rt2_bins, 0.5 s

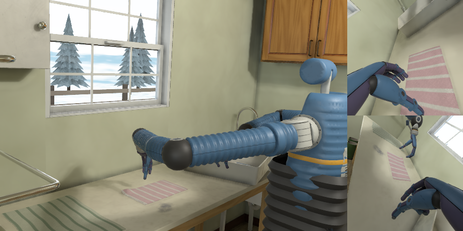R 494 20 133, 6 6 -100, 72 69 8, 19, tips 17 17 144, 15 66 142, 7 36 77, -9 31 71. L 695 427 115, -6 3 -100, -60 80 7, 84, tips 15 8 144, 23 -91 142, 6 -92 142, -11 -92 138. Camera -520 1585 703, 66 -73 -16, -73 -68 5

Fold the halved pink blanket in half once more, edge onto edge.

0 126 125 128 128 127 130 215 128 128 128 128 128 128 128 128 128 128 128 128 130 109 117 124 122 60 68 128 128 127 128 127 128 128 128 127 128 128 128
